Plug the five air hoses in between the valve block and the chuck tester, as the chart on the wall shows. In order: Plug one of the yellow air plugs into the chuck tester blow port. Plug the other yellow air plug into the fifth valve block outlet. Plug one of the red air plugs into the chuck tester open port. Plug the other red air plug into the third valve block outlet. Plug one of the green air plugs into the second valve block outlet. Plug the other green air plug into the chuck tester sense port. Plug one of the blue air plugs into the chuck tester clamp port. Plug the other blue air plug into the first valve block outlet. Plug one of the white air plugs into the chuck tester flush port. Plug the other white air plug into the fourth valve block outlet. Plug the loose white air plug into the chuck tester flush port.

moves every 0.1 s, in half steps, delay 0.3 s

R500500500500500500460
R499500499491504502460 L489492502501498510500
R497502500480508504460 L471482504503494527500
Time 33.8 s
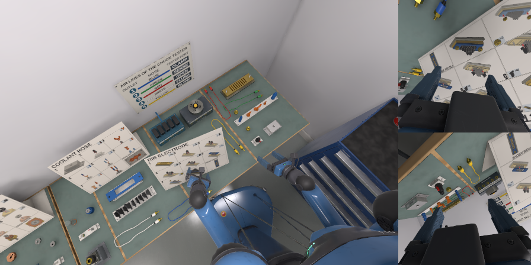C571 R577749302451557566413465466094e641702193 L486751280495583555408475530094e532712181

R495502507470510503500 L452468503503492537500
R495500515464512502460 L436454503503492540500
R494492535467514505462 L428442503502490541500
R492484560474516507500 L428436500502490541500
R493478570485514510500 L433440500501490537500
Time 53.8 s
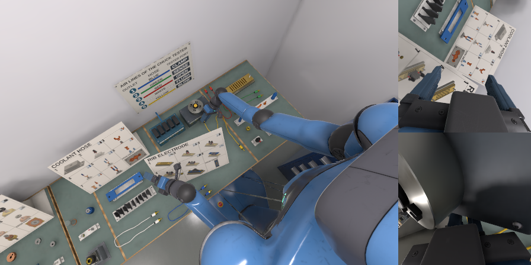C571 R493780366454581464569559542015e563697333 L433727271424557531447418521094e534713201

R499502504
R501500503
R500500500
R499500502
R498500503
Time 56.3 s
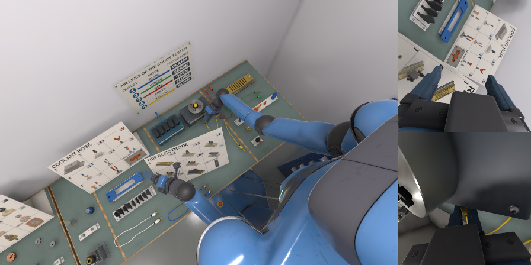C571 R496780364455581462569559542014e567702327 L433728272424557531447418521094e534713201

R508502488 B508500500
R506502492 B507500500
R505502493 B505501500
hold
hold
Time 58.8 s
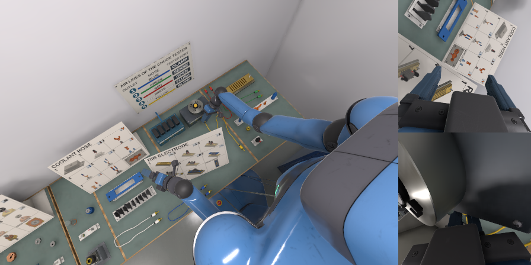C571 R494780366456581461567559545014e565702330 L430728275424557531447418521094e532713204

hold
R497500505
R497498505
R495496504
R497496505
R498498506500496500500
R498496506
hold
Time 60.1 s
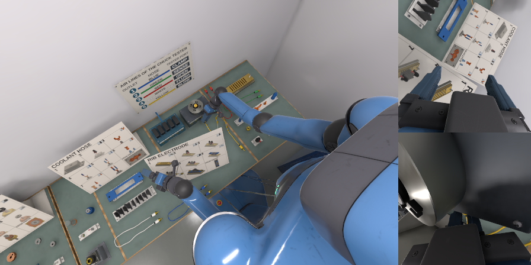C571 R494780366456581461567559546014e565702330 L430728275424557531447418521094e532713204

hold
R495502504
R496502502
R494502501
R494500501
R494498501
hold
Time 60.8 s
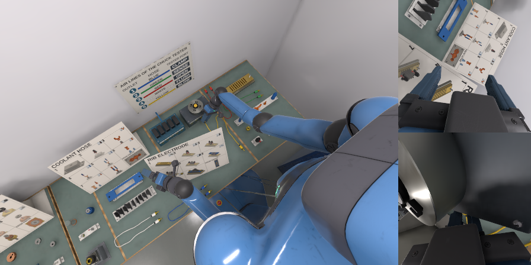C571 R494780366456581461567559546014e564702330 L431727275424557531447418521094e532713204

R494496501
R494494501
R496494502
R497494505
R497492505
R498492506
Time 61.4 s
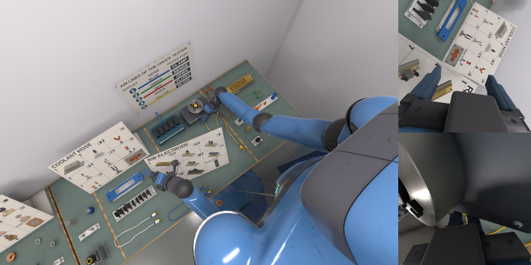C571 R494780366456581461567559545014e565702330 L431728275424557531447418521094e532713204

R500492507
R502494508
R500494510
R502496511
R502498511
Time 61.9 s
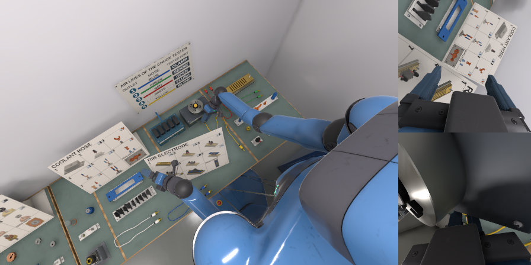C571 R494780366456581461567559545014e565702330 L430728275424557531447418521094e532713204

R502500511
R500502510
R500504510
R500506510
R499506509
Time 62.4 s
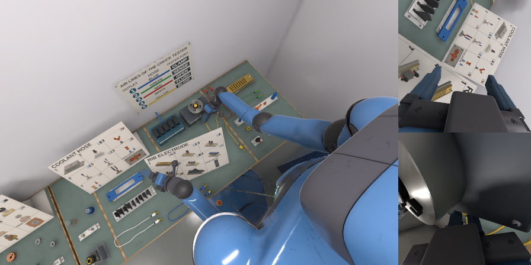C571 R494780366456581461567559546014e564702331 L430728274424557531447418521094e532713204

R497506508
R497506505
R495502504
R495500504497500501500
R496496502498500503500
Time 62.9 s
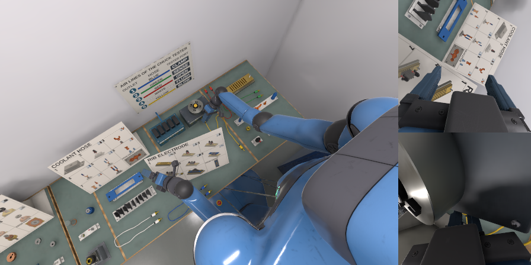C571 R494780366456581460566559546014e564701331 L431727274424557531447418521094e532713204

R496494502497498505500
R496498502
R497500505499498502500
hold
R498498503500498500500
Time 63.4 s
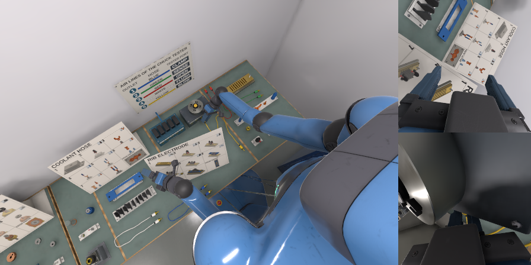C571 R494780366455579460566561545014e565702331 L430728275424557531447418521094e532713204

hold
R497498505
hold
R496496502
hold
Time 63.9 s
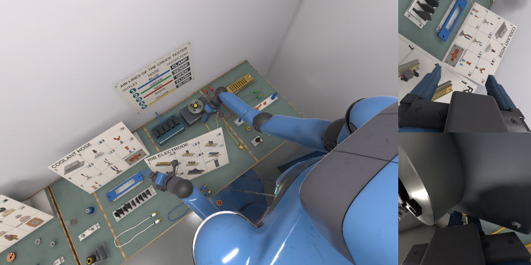C571 R494780366455580460566560545014e565702330 L430728275424557531447418521094e532713204

R493498503
R492496504
R493494503
hold
R494496505
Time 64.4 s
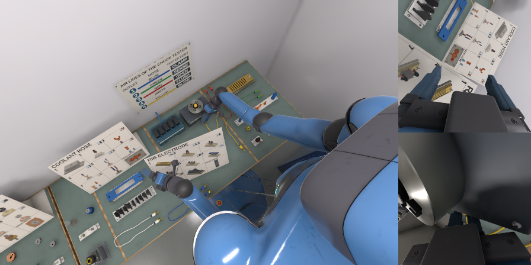C571 R494780366455580460566560545014e565702330 L431727275424557531447418521094e532713204

R494496505499498504500
hold
R495496504498498503500
R492494504
R491492503
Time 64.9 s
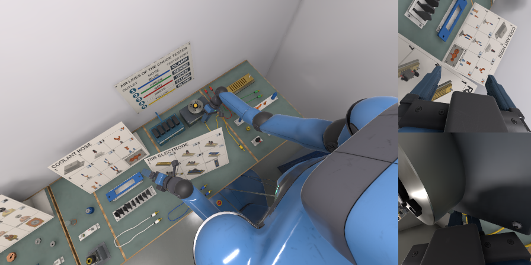C571 R494780366454579459566561544014e564701331 L431727275424557531447418521094e532713204

R490490500
R490488500
R489486502
R487484501
R489486502
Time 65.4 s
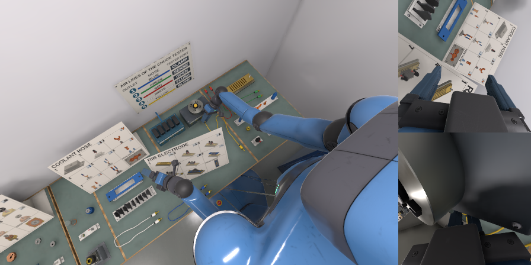C571 R494780365455579458566561544014e564701331 L431728275424557531447418522094e532713204

R495494507501498503500
R500502507502498501500
R502504504
R502504501499502502500
R501500503498502503500
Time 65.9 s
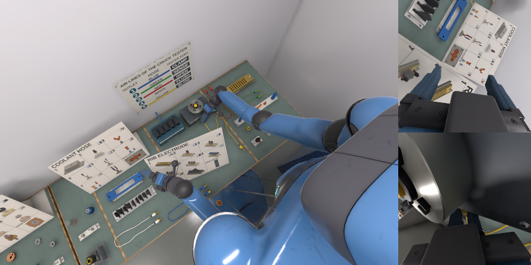C571 R493778365455578456565562545014e563700332 L430727274424557531447418521094e532713204

R497500505
R498500506
R500498507
hold
hold
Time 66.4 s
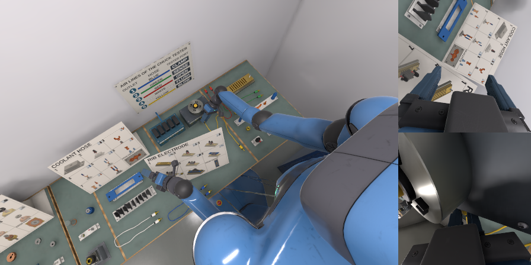C571 R493778365455578457564562545014e564701332 L430728275424557531447418521094e532713204

R499498509
R500498510
R502498511
hold
hold
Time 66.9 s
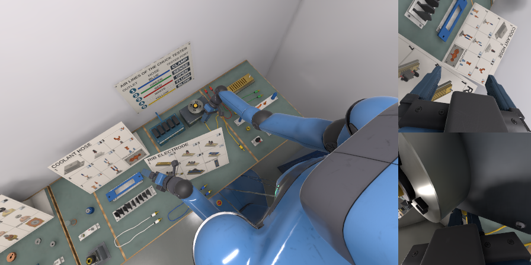C571 R494778365454577456564563544014e564700332 L430728275424557531447418521094e532713204

R500500510
hold
R500502510
R500502510499502502500
R500504510
R500506510
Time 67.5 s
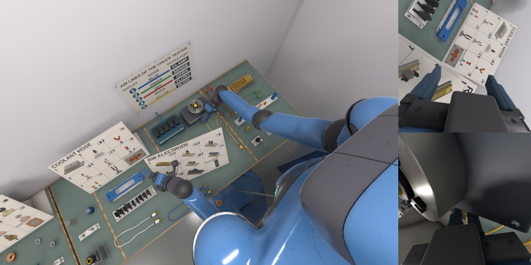C571 R494778366455577456564563544014e564700333 L430728275424557531447418521094e532713204

R500510510
hold
R502508508500502500500
R500504507503502495500
R500500507505502493500
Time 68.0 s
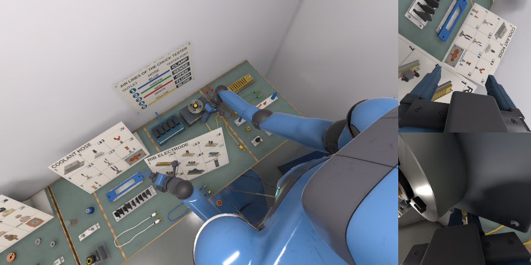C571 R494778366455578456564562545014e563699334 L431727274424557531447418521094e532713204

R498496506505502493500
R497494505
R495492504
R495494504499502504500
R495498504
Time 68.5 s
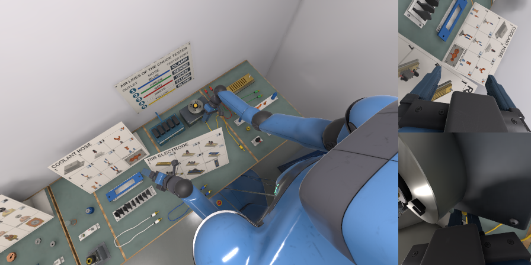C571 R495779366459581459567557547014e564701331 L430728275424557531447418521094e532713204

R495500507
R495502507501500503500
R494502505
R495504504
R493504503
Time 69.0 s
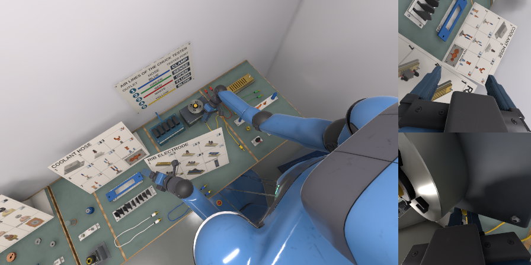C571 R495778366458580458566559546014e564701331 L431727275424557531447418521094e532713204

R492502504
hold
R494500505
R492500504
R491498503
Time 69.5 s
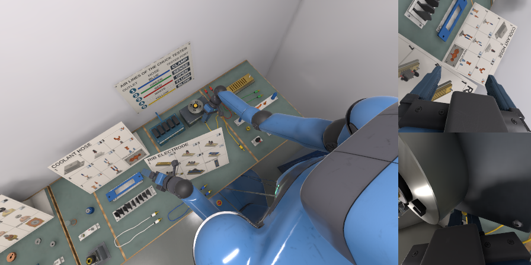C571 R494779366458580458566559546014e563700332 L431728275424557531447418521094e532713204

hold
R492498504
R492496504
R491494503
hold
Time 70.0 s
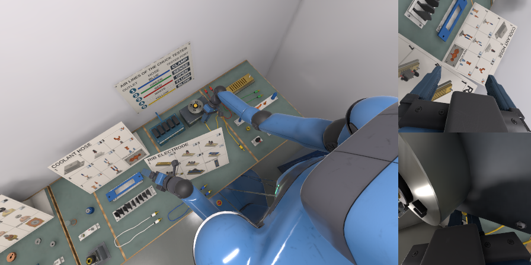C571 R494779365458580458566559546014e563700332 L431728275424557531447418521094e532713204

hold
R493496507
R494494505
R493492507
hold
R494494505
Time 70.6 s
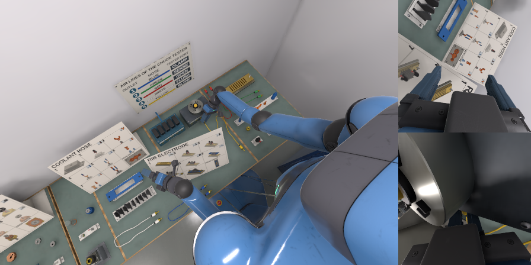C571 R493779365458580458566559546014e563700332 L431727275424557531447418521094e532713204

R494492508
R494492508
R496492509
hold
R496494509
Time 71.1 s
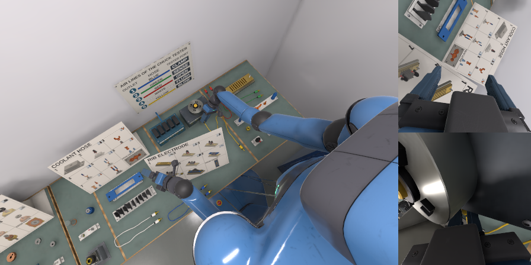C571 R493778365458580457566559546014e563701331 L430728275424557531447418521094e532713204

hold
hold
R497504518
R499512523
R501512516
R503506507
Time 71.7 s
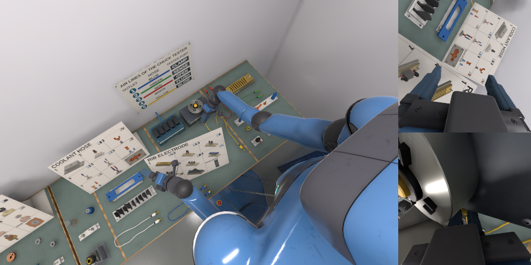C571 R493778365458580457566559546014e563701331 L430728275424557531447418521094e532713204

R506502499
R507502493
R507500490
hold
hold
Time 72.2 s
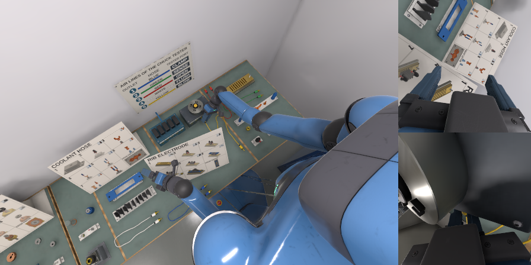C571 R494779366457580459566559546014e564701331 L430728275424557531447418522094e532713204

hold
hold
R499504502508504498500
R497506501517508497500
R497504498519510496500
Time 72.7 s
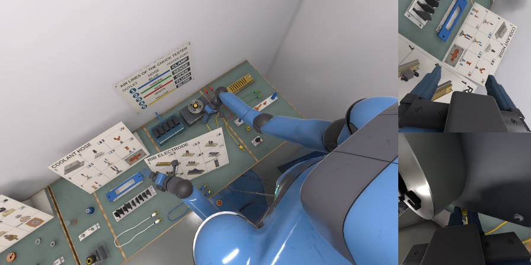C571 R495779364457580458566559546014e565703329 L430728275424557531447418521094e532713204

R498502499518508495500
R496502502511504498500
R494502508503502499500
R493502510
R493500510
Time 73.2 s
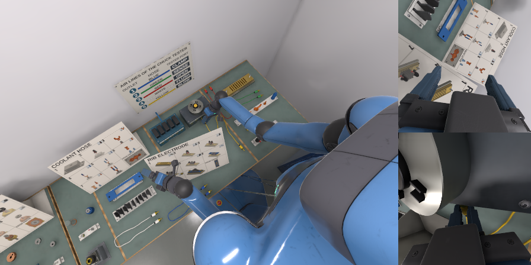C571 R495781364457586473571550550014e569708322 L430728275424557531447418521094e532713204

hold
hold
hold
hold
R497500508
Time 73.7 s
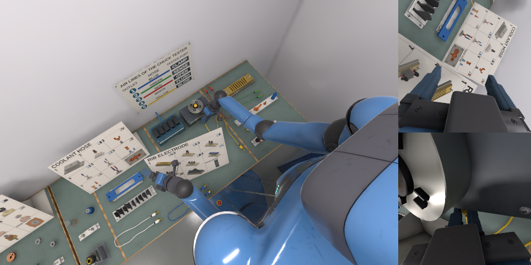C571 R494781366457586473571550549014e568707323 L431728275424557531447418521094e532713204

R496498509
R495498511
R495496511
hold
hold
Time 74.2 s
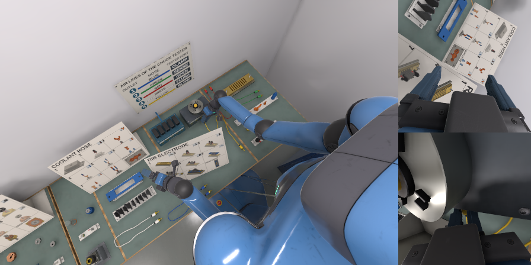C571 R493781366458586473571550549014e567707323 L431728275424557531447418521094e532713204

R495494514
R492494522
R490494525
R486494527
R485494529
